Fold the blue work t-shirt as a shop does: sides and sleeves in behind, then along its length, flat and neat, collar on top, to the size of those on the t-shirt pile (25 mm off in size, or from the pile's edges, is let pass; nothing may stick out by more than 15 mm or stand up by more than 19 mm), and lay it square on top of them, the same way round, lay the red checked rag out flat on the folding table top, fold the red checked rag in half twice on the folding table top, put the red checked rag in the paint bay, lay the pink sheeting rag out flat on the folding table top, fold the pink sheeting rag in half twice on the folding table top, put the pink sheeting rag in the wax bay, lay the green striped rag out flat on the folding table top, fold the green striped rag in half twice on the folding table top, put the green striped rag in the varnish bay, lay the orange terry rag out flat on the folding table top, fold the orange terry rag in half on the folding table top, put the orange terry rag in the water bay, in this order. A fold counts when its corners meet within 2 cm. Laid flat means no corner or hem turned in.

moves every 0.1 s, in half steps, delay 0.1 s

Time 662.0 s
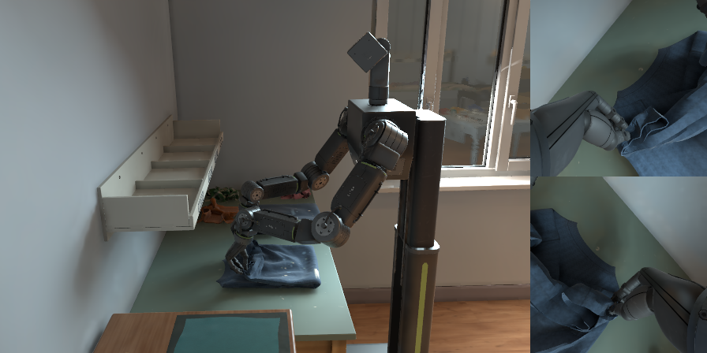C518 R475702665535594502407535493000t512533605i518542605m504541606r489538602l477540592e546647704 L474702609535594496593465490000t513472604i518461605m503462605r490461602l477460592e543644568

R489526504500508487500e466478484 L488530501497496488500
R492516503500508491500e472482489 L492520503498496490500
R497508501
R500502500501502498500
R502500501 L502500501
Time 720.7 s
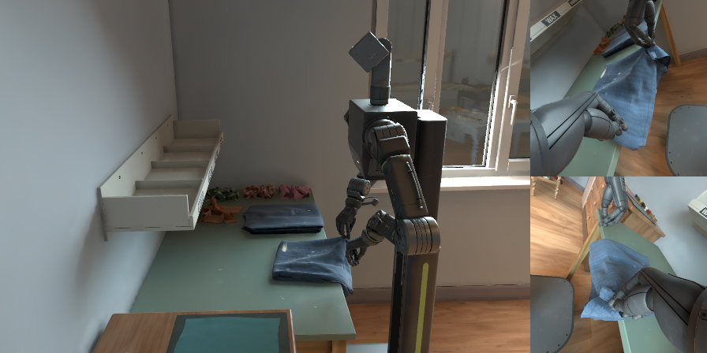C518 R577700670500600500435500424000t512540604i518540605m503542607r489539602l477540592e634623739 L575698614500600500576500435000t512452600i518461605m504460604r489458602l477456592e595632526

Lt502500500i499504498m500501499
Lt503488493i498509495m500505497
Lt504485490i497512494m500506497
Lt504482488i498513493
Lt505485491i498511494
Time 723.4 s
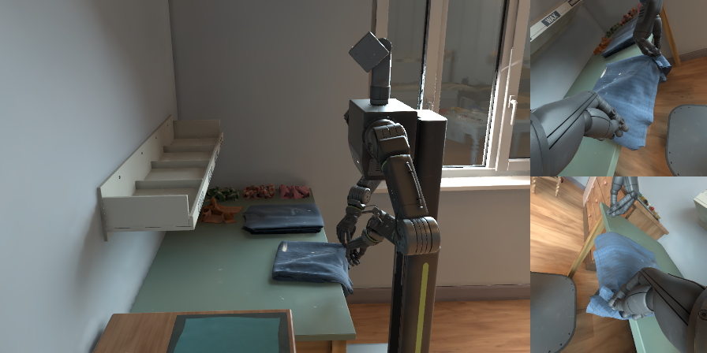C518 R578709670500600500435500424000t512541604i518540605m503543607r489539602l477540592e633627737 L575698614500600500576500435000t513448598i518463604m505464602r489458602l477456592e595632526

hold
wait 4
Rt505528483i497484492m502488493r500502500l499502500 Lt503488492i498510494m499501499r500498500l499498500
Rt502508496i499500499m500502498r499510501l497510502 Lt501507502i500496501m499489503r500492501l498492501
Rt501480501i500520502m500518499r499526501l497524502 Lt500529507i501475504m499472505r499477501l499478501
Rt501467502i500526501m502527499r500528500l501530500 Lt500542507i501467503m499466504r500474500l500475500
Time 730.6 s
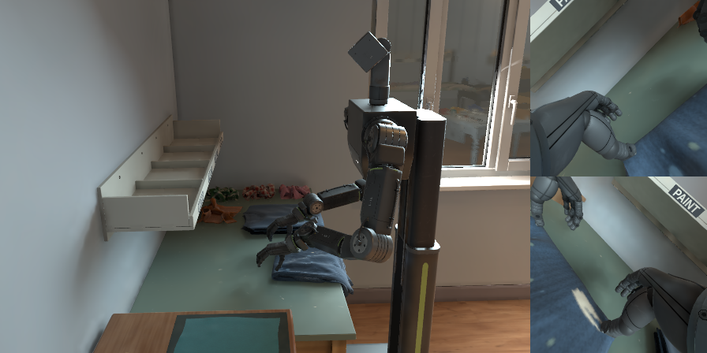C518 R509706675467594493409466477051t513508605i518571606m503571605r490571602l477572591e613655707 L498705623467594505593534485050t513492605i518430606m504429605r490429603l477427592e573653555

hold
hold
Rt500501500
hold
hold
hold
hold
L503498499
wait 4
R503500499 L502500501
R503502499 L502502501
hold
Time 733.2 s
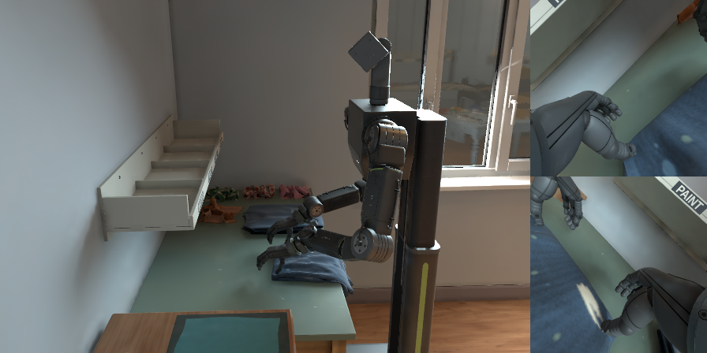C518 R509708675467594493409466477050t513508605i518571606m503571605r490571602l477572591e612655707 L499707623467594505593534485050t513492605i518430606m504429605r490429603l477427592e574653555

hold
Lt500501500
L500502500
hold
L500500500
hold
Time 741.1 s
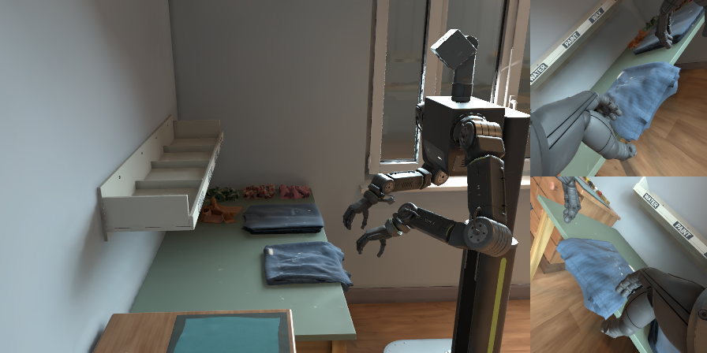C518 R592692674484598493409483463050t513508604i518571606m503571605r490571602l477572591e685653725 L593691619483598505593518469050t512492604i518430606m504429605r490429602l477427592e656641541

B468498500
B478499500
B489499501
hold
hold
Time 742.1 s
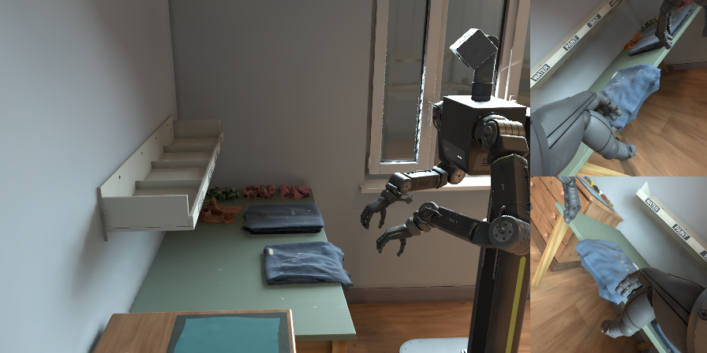C518 R604692675484599493409483463050t513508604i518571606m503571605r490571602l477572591e696653725 L605691620483598505593518469050t512492604i518430606m504429605r490429603l477427592e667641542

R501514498496504514500m500509500 L500514496505496513500l500494498
R501518498493506519500 L499518493507494519500l500495498
R501524498493508525500 L497524492508494526500l500498499
R501528498491510529500 L495530491508494530500l500499500
R498532499492510532500 L493532490509494533500
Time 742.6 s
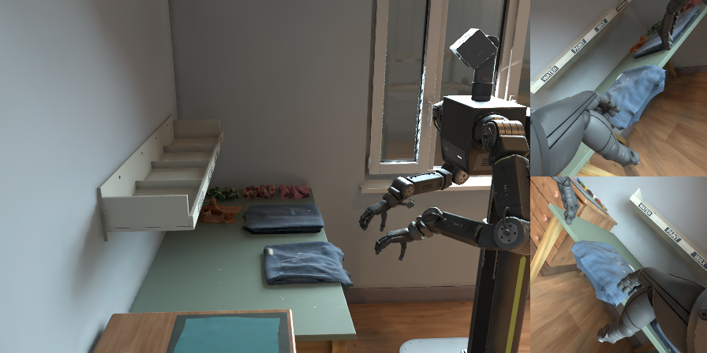C518 R603696675471595490410469468070t513498604i518580606m503581605r490581602l477581589e702652721 L604695618469595509591532473070t512502604i518420606m504420605r490419603l477420590e673643543

R496534498491510533500 L493534490509494533500
R495534497491508533500 L493534492509494533500l500499500
R495534497489508533500 L493534497509494533500
R493532497490508535500 L492534498509492533500e530526540
R493534497490508535500 L490536498508492535500
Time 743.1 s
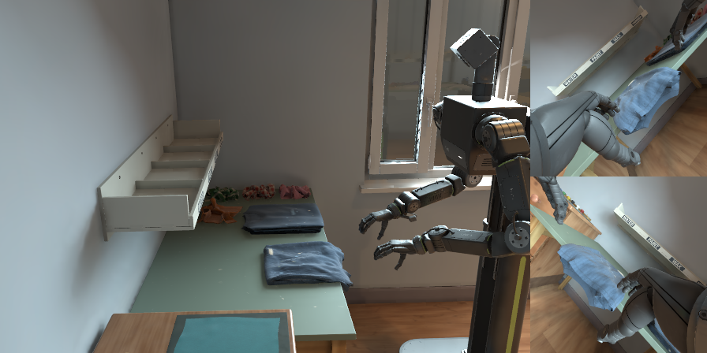C518 R601702674451586486418449476070t513498604i518580606m503581605r490581602l477581589e708653709 L601701617450586512583552479070t512502604i518420606m504420605r490419603l477420590e683648550

R490534498490508535500 L485536500508494535500
R486532498491508533500 L482534500508494535500
R482532496491506533500 L479532503508494535500
R478532496493506534500 L478532505508494535500
R476534495493506534500e442520473 L477532507506496534500
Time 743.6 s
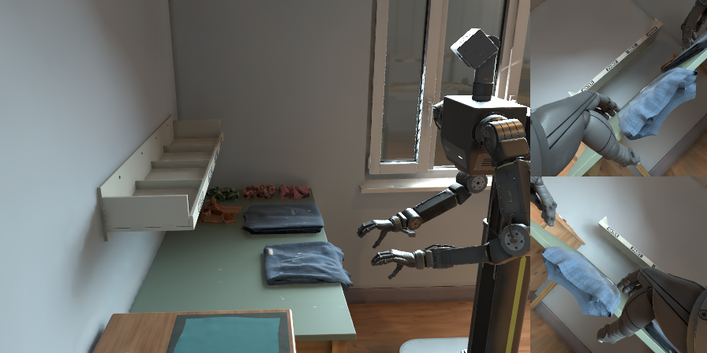C518 R598708673431570484432429484070t513498604i518580606m503581605r490581602l477581589e704656697 L597708616430570514569571487070t512502604i518420606m504420605r490419603l477420590e680653558

R476532495493506534500e432522486 L476532509506496534500
R477528498495504531500e428520497 L477528507505498531500
R478524499496504527500e430516498 L479524508504498529500
R482518500497502521500e440512501 L484518506503498521500
R489512499498502514500e455508501 L489512506502498514500
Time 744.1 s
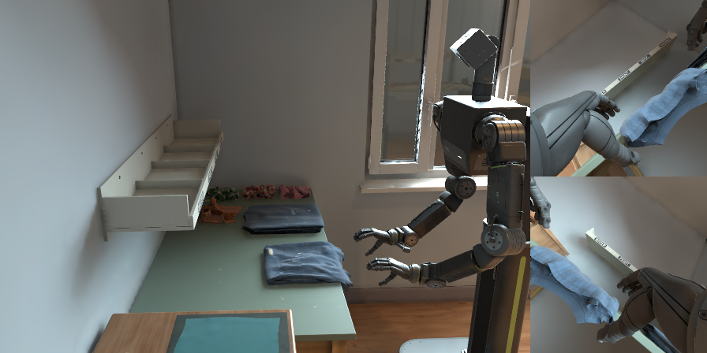C518 R592714672416552484449414489070t513498604i518580606m503581605r490581602l477581589e690660695 L592713618416552514551586491070t512502604i518420606m504420605r490419603l477420590e671657570

R494506499e474506503
R498502499498500504500 L499502502500498504500
R500500500499500502500 L500500500
hold
L500500500500500500500
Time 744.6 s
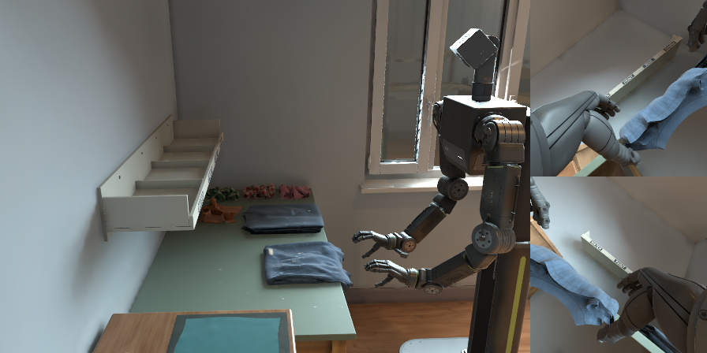C518 R591715672413547483454412491070t513498604i518580606m503581605r490581602l477581589e686660695 L591714618413547514546588493070t512502604i518420606m504420605r490419603l477420590e670658573

hold
hold
R497502501t500494500i500506500m500506500r500506500l499505498 L496502498t500506500i500494500m500494500r500494500l500495497
R494508499500502500500t500491499m500509500l499507496 L492504498500498500500t500509499m500491500r500493500l500494497
R486514498500504500500i500507499r500506500e470504499 L481510498500496500500i500493499r500493500l500494497
R478522496500506500500r500505500e455504497 L472516498500494500500r500495499l499495497
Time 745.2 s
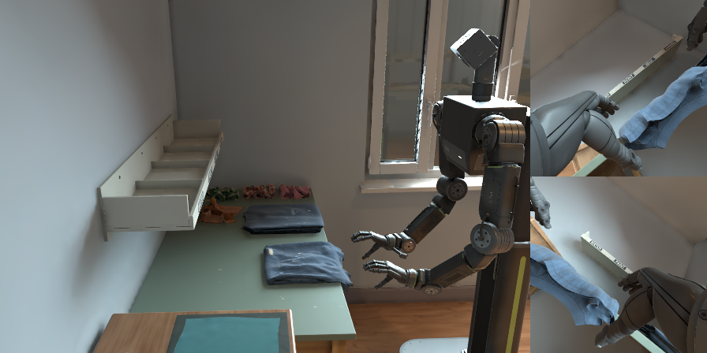C518 R589717672413547485454412491081t513490603i518588605m503589605r489587602l477585587e684660695 L589716618413547513546588493081t512510603i518413605m504411605r490412603l477414587e668658575

R469528496500508500500e436504495 L461520497500492500500
R461532497501508498500e421500490 L454522499500492500500
R458530496501508498500e408496488 L449520500499492497500
R453524496e400490487 L446516501
R449514496e402486487 L445508501
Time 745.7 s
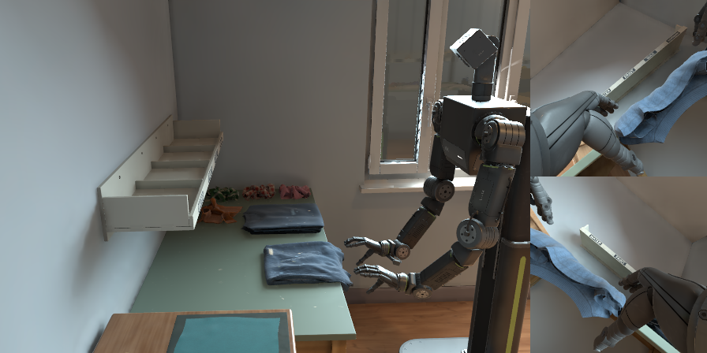C518 R581722671412547489454412493081t513489603i518588605m503589605r489590602l477585587e667660693 L578720617412547509547588495081t512511603i518411604m504411605r490410602l477415587e660659585

R444506496500502500500e396478482 L445502501500496500500
R445500499e371462469 L445498501
R461496499e389462468 L447498500500498500500e444480569
R478494501501500498500e429470478 L461498499e455480558
Re471486491 Le471486539
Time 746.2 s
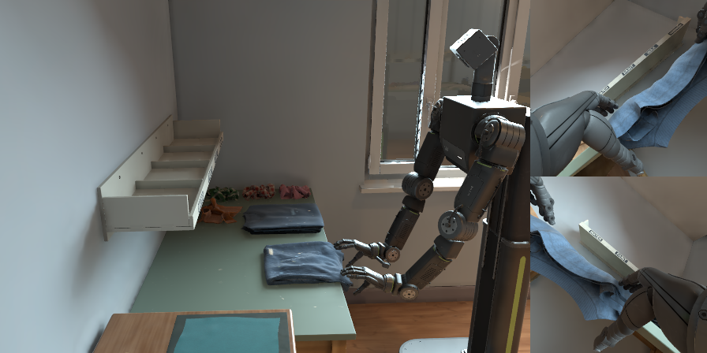C518 R572723671412547489453412494081t513489603i518588605m503589605r489590602l477585587e646654688 L568720617412547508547588496081t512511603i518411604m504411605r490410602l477415587e649656597

hold
R504498500
L503498499
hold
hold
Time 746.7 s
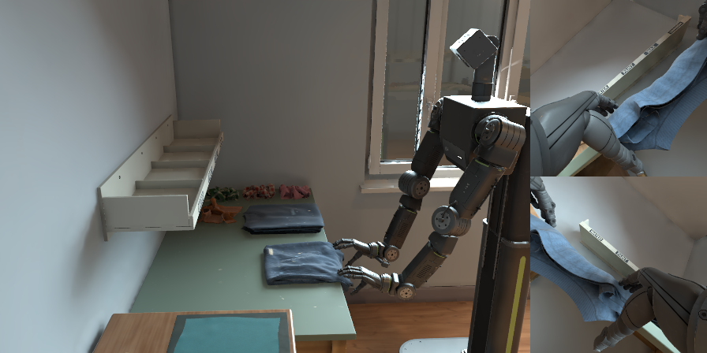C518 R572722671413547489453412494081t513489603i518588605m503589605r489590602l477585587e644653687 L567720617412547508547588496081t512511603i518411604m504411605r490410602l477415587e648655599

hold
hold
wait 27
R500498500e516508508 L500496500
R496496500e533516513 L497496501
R494494499e534516516 L496494500
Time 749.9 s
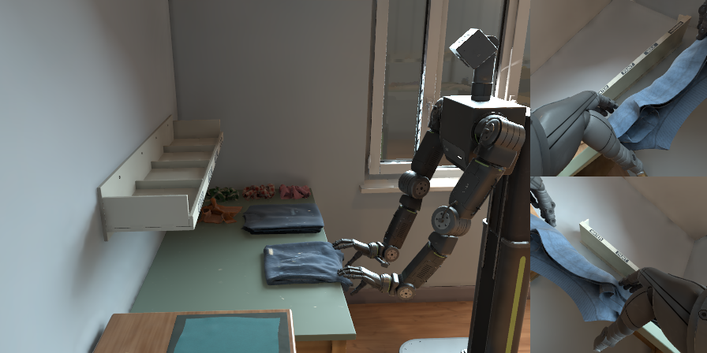C518 R571722670413548489453412494081t513489603i518588605m503589605r489590602l477585587e646654688 L567720617412547508547588496081t512511603i518411604m504411605r490410602l477415587e647655599

R492492498e522510510 L495494502e496498498
R489492499e506504505 L493494501e496500494
R487492500 L491494500
R487492500 L491492500
R487490499 L493492501
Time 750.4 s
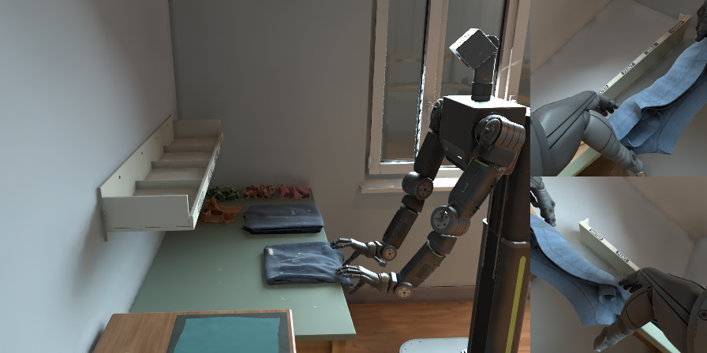C518 R569721670413548489453412494081t513489603i518588605m503589605r489590602l477585587e649656689 L565719617412547508547588496081t512511603i518411604m504411605r490410602l477415587e647654599

R489490499 L494490499
R489490499 L495490497
R489490499 L495490497
R489490499 L494490499
R491490500 L494490499
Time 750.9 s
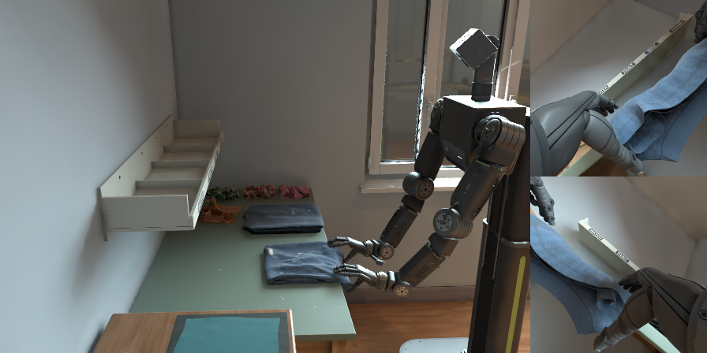C518 R566720670413548489453412494081t513489603i518588605m503589605r489590602l477585587e650656690 L564717617412547508547588496081t512511603i518411604m504411605r490410602l477415587e648655594

R492488498 L494490499
R492488498 L495490502
R494486499e509504513 L495488502
R493486501e510504516 L496486500
R496484500e514506518 L497486501
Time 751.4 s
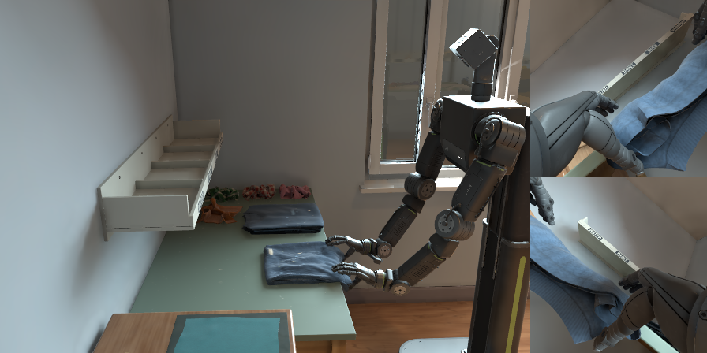C518 R564717670413548489453412494081t513489603i518588605m503589605r489590602l477585587e653657692 L562715617412547508547588496081t512511603i518411604m504411605r490410602l477415587e648655591

R496484498e516506514 L497486501
R498484499e516506512 L500486500
R499484497 L500484500
R501484498 L502484501
R500482500 L503484499
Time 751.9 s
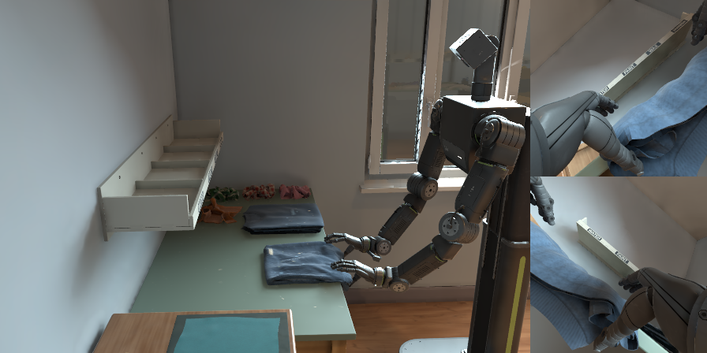C518 R563715670413548489453412494081t513489603i518588605m503589605r489590602l477585587e657658695 L561713617412547508547588496081t512511603i518411604m504411605r490410602l477415587e650656587

R502484501 L503484499
R504484502 L504484500
R504484500 L504486500
R504484500 L506486501
R506484501 L506486501
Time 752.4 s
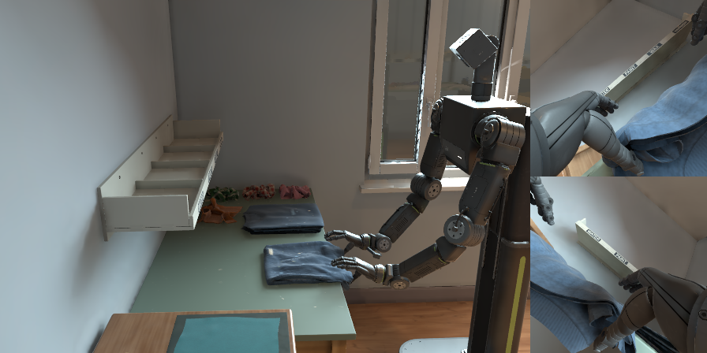C518 R564712670413548489453412494081t513489603i518588605m503589605r489590602l477585587e661659697 L562710617412547508547588496081t512511603i518411604m504411605r490410602l477415587e652656583

R506484501 L507486499
R509484500 L506486501
R506484501 L508486502
R506486501 L508488502
R506490501
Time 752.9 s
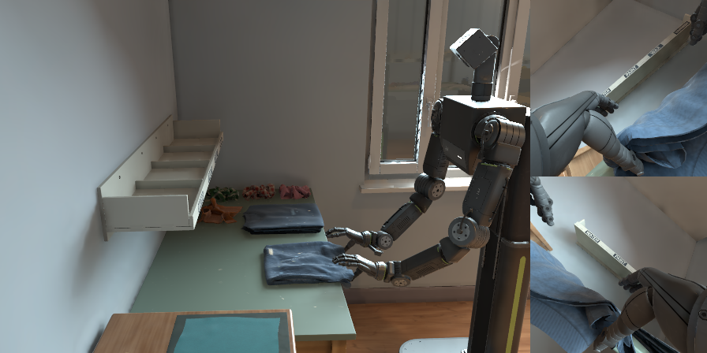C518 R565709670413548489453412494081t513489603i518588605m503589605r489590602l477585587e665660699 L563707617412547508547588496081t512511603i518411604m504411605r490410602l477415587e655656579

R504492500 L504496500
hold
hold
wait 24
L504502500t500493501i500505501m500502500r500504500l500503502
L504504500t500491501i500508501m500505500r500506500l500505503
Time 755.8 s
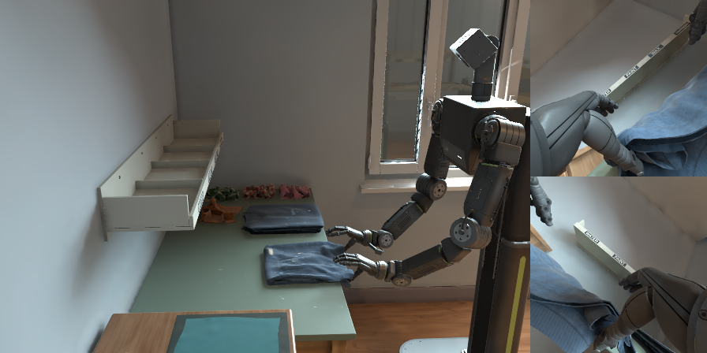C518 R565708670413547489453412494081t513489603i518588605m503589605r489590602l477585587e666660699 L564707617412547508547588496081t513509603i518412605m504411605r490410602l477416588e655656579

L506508501t500491501r500506500
L506508501t500493500i500505500m500505500r500506500l500504502
L507510499t500494500i500505500m500505500r500506500l500505502
L507508499t500494500i500505500m500505500r500506500l500505501
L507510499t500493500i500505500m500505500r500506500l500505501
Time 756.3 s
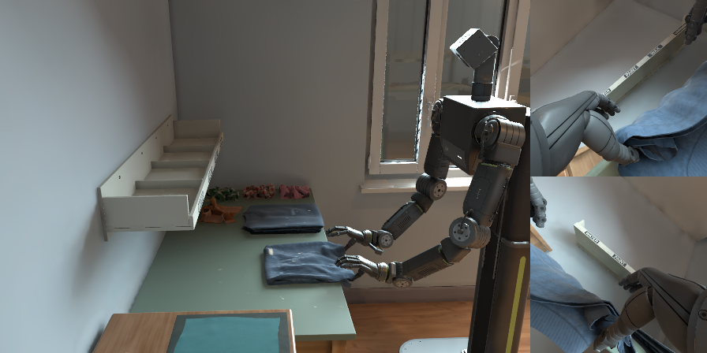C518 R565708670413547489453412494081t513489603i518588605m503589605r489590602l477585587e666660699 L565709617412547508547588496064t513497604i518423605m504419605r490421602l477425592e655657580

L507508499t500493500i500505500m500505500r500506500l500505500
L507510499i500505500m500505500r500506500l500505500
L507510499t500495500i500505500m500505500r500506500l500505500
L507508499t500495500i500505500m500505500r500505500l500505500
L506504501i500505500m500505500r500505500l500505500
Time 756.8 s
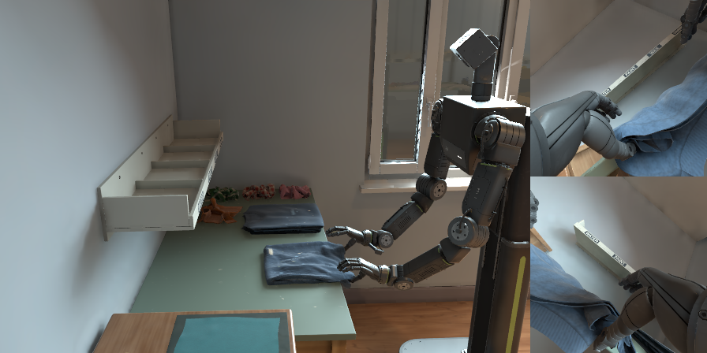C518 R565708670413547489453412494081t513489603i518588605m503589605r489590602l477585587e666660699 L566712617412547508547588496046t513488604i517431605m504427605r490430602l477434592e654657582

Lt500496500i500505500m500505500r500505500l500505500
L504500502t500496500i500505500m500505500r500505500l500505500
Li500505500m500505500r500505500l500505500
Lt500496500i500505500m500505500r500505500l500505500
Li500505500m500505500r500504500l500505500
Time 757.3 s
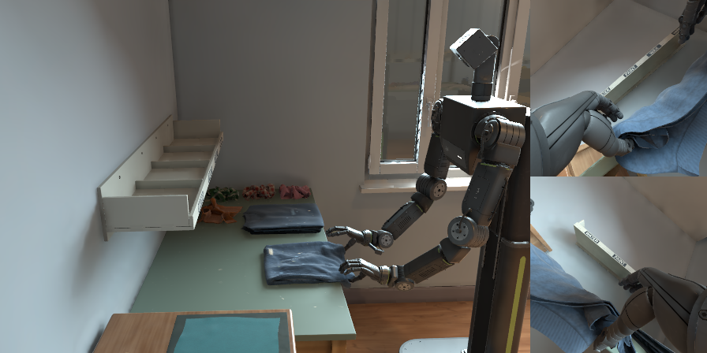C518 R565708670413547489453412494081t513489603i518588605m503589605r489590602l477585587e666660699 L566712617412547508547588496035t513484604i517438605m504434605r490437602l477440592e655657582

Lt500496500i500505500m500505500r500504500l500505500
Lt500496500i500505500m500505500r500504500l500505500
Lt500496500i500505500m500505500r500504500l500505500
Lt500496500i500505500m500505500r500504500l500505500
Lt500496500i500505500m500505500r500504500l500505500
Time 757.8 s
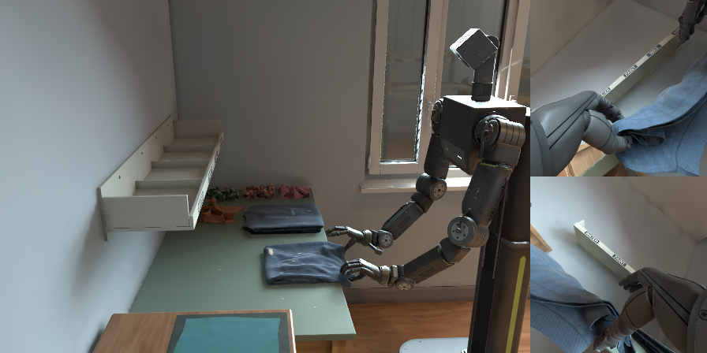C518 R565708670413547489453412494081t513489603i518588605m503589605r489590602l477585587e666660699 L566712617412547508547588496023t513479604i517445605m504442605r490443602l477448592e655657582

Lt500496500i500505500m500505500r500504500l500505500
Lt500496500i500506500m500505500r500504500l500505500
Lt500495500i500506500m500505500r500504500l500505500
Lt500495500i500506500m500505500r500504500l500505500
Lt500495500i500507500m500505500r500504500l500506500
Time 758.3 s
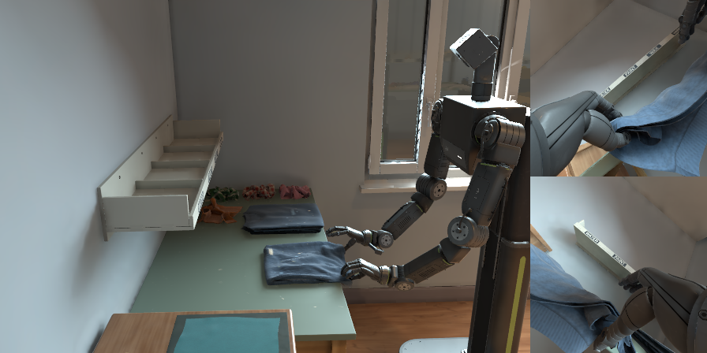C518 R565708670413547489453412494081t513489603i518588605m503589605r489590602l477585587e666660699 L566712617412547508547588496011t513474605i518452606m504449606r490449602l476456592e655657582

Lt500494500i500508499m500506500r500504500
Lt500493500i500508498m500506500r500504500
L503498499t500492499i500508497m500506499r500504500
L502496496t500496499i500504499m500507499r500504500
L503496493m500507499r500504500
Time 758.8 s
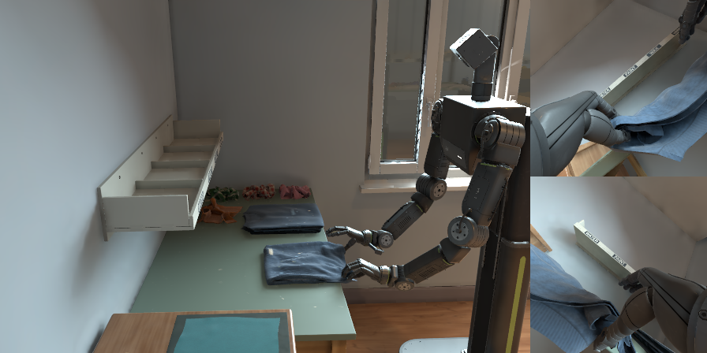C518 R565708670413547489453412494081t513489603i518588605m503589605r489590602l477585587e666660699 L566712617412547508547588496005t513474606i518457606m504456607r490455602l476460592e655657582

L504494491m500507499r500505500
L505496489t501481494i498509496m500504497r500506500
L504496486t503468487i498516493m500507495
L502498486t505458478i497522489m501510493
L502500486
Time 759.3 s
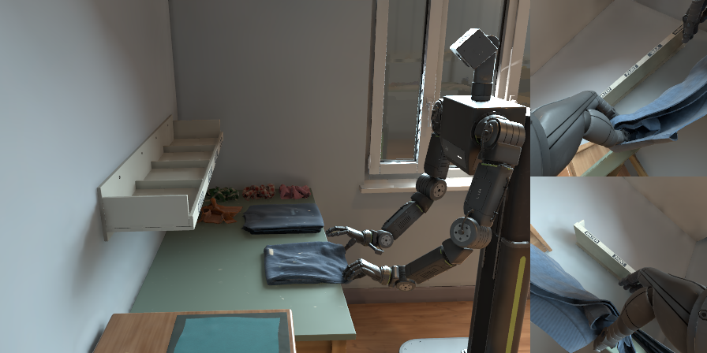C518 R565708670413547489453412494081t513489603i518588605m503589605r489590602l477585587e666660699 L567711614412547508547588496002t512471605i517456606m502457606r489460603l476460592e656657579

L501502489i498524488
L502502492
L501502494
L503502495
hold
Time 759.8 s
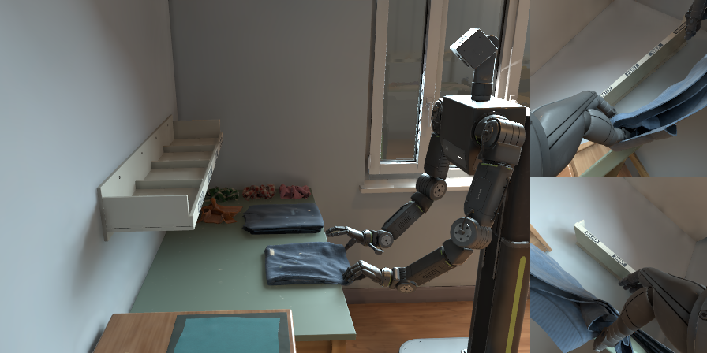C518 R565708670413547489453412494081t513489603i518588605m503589605r489590602l477585587e666660699 L567712613412547508547588496002t513471605i518456606m501457606r489460603l476460592e655656579

hold
hold
L500496500r500502499
L497492501t503474490i498511496m502500499r499492502l497492502
L497490501t500508502i500481503m500478503r497470504l495473502
L496488500t500535499i500459499m500459500r499459501l498460497
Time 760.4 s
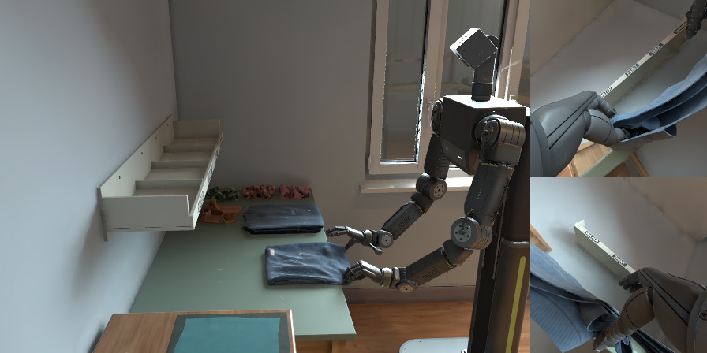C518 R565708670413547489453412494081t513489603i518588605m503589605r489590602l477585587e666660699 L566711613412547508547588496005t512470606i518453607m502452607r488450606l473451594e655656578

L496488500t500543497i500460498m501458498r499461497l503463493
L496488500m502473496r502477496
L496488500t500515497i499488497r503489497l503490495
L497488501m501497499r502496498l501495497
L497488501r501498499
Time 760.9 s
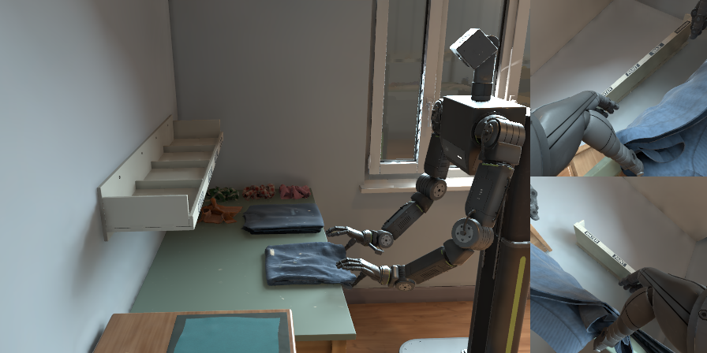C518 R565708670413547489453412494081t513489603i518588605m503589605r489590602l477585587e666660699 L565709613412547508547588496081t513511603i517411604m503411605r489411603l476415587e656656576

L499492502
L499494502l500498499
hold
hold
hold
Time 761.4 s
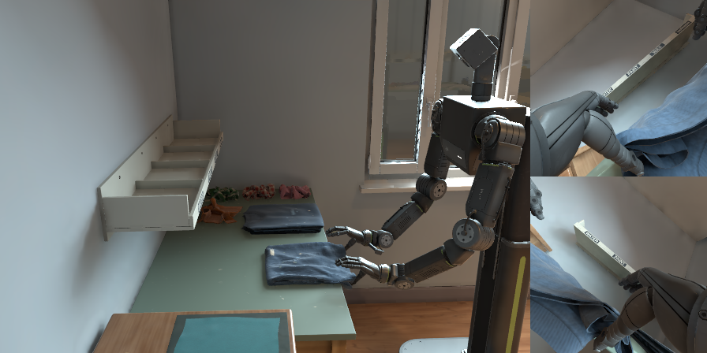C518 R565708670413547489453412494081t513489603i518588605m503589605r489590602l477585587e666660699 L565708613412547508547588496081t513511603i517411604m503410605r489410602l476412586e656656576

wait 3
R504504500 L504502500
R508510502 L509506500
R514520502 L517512501
R521526503 L526514501
R532522502 L539508503
R543510502 L550500501
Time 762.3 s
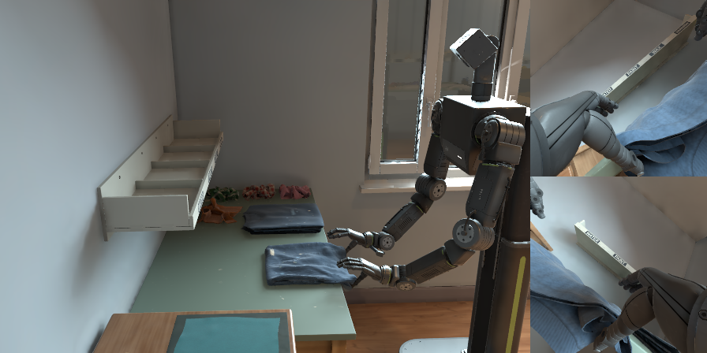C518 R568712670413547489453412494081t513489603i518588605m503589605r489590602l477585587e665660698 L568710613412547508547588496081t513511603i517411604m503410605r489410602l476412586e657657576

R552498502 L556490504
R556488502 L557484505
R554478503 L556474508
R551470504 L551468508
R548464505 L547462509e548496467
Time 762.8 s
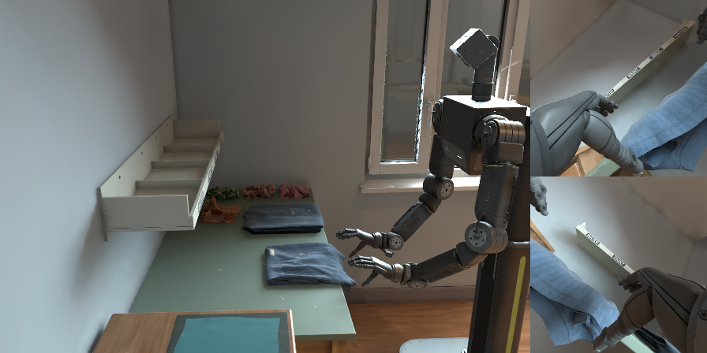C518 R577710670413548489453412494081t513489603i518588605m503589605r489590602l477585587e678661701 L578707614412548508547588496081t513511603i517411604m503410605r489410602l476412586e667657570

R547460504 L542462509e547496471
R541460502 L539464507
R535464501 L532468506
R526470501 L524474505
R517478501 L515482505
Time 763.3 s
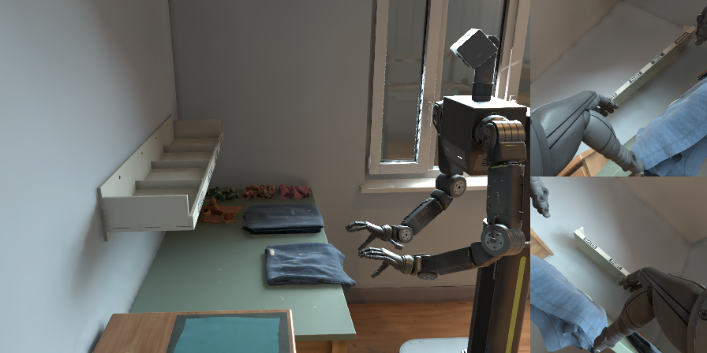C518 R586703671413548489453412494081t513489603i518588605m503589605r489590602l477585587e690659704 L586700616412548508548588496081t513511603i517411604m503410605r489410602l476412586e675656565

R511486501
L504496502
hold
L503498499
hold
hold
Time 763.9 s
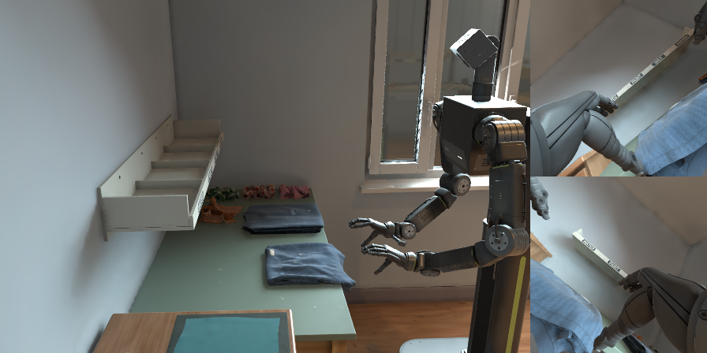C518 R587700671413547489453412494081t513489603i518588605m503589605r489590602l477585587e692659704 L588698616412547508547588496081t513511603i517411604m503410605r489410602l476412586e676656564

hold
R502504501 L502504501
R500516500e496514503 L502514501e500514500
R500532500e496532503 L502532501e500532500
R500550500e496548500 L500550500e499548502
R502564501e492556498 L500564500e495556506
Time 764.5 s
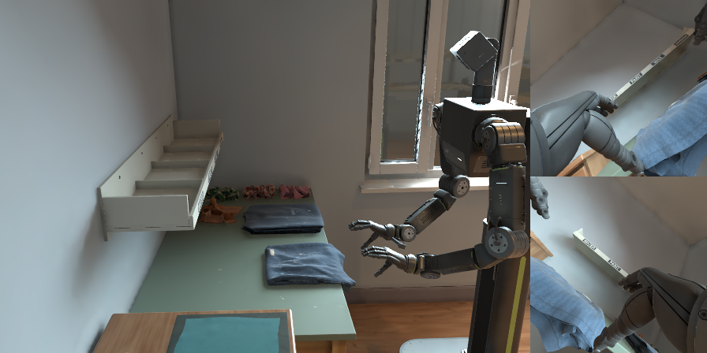C518 R587705671413547489453412494081t513489603i518588605m503589605r489590602l477585587e691663705 L588703616412547508547588496081t513511603i517411604m503410605r489410602l476412586e675660564

R502562501e494556499 L500562500e496556505
R502558501e496554498 L502558501e499556502
R502552501e500554500 L502552501e500554500
R502552501e500554500 L502552501e501554498
R502550501e502554501 L502550501e501554498
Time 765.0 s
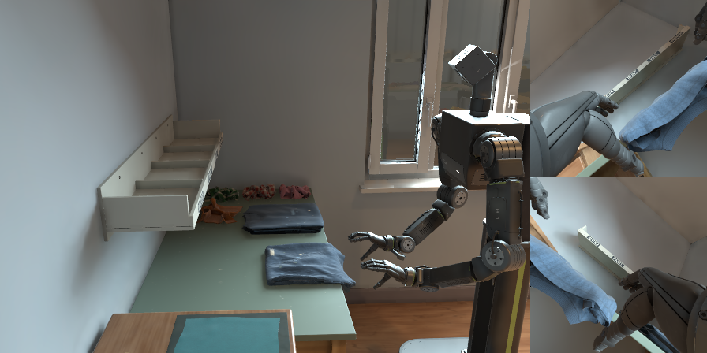C518 R587718671413547489453412494081t513489603i518588605m503589605r489590602l477585587e691674705 L588716616412547508547588496081t513511603i517411604m503410605r489410602l476412586e675671565

R500542500e506554501 L502542501e505552494
R500526500e506538501 L502526501e505538494
hold
hold
hold
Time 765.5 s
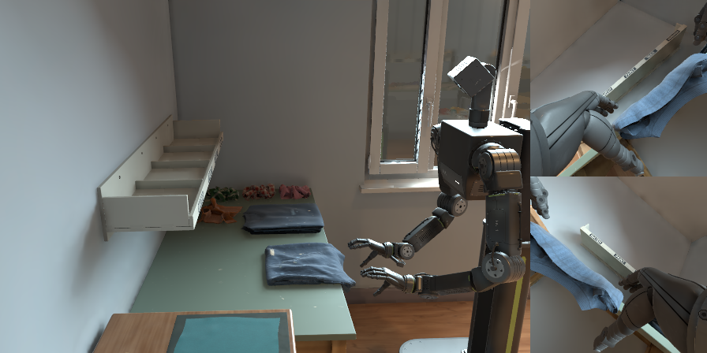C518 R587723671413548489453412494081t513489603i518588605m503589605r489590602l477585587e692681705 L588721616412547508547588496081t513511603i517411604m503410605r489410602l476412586e676678564

R498500499500502504500 L496502500501500503500
R493498497499502506500 L489502499502500505500
R482498492499502511500 L479502497502500510500
R475500488500502515500 L471502495502498514500
R467500487499502517500 L462502496501498516500
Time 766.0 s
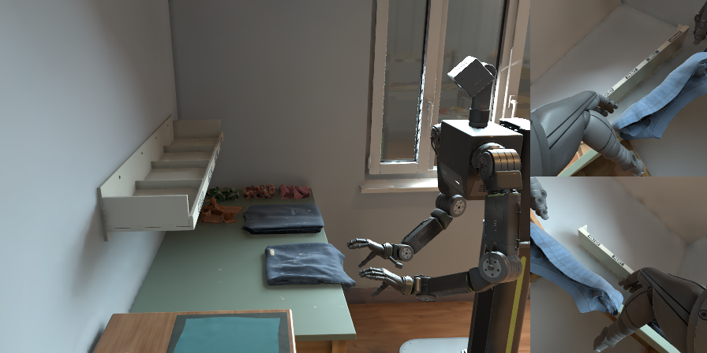C518 R585722670410543490458410494081t513489603i518588605m503589605r489590602l477585587e688682703 L585721616410543508543590497081t513511603i517411604m503410605r489410602l476412586e673678566

R459498488499502517500 L456502495500498518500
R454496490500502515500 L451500497501498516500
R452498495499502511500 L450498499
R450498499498500508500 L449498500501500507500
R451498501 L448498502500500504500
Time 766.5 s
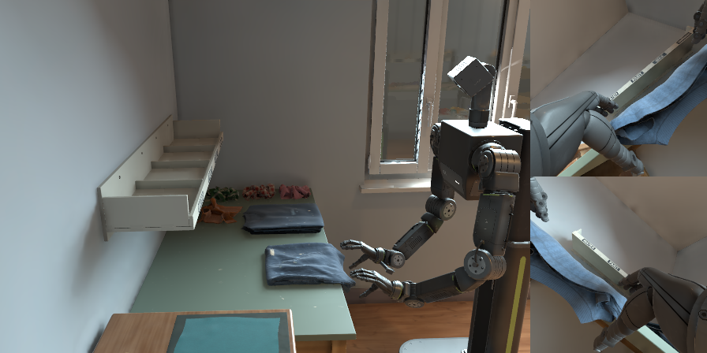C518 R575722668406533491467406496081t513489603i518588605m503589605r489590602l477585587e676683699 L575721615406534507534594498081t513511603i517411604m503410605r489410602l476412586e664679572

R451498501500500504500 L448498502
R450498503 L448498502501500503500
R449496500 L448496502
R449496500 L449496500499500502500
R456496499 L453496500
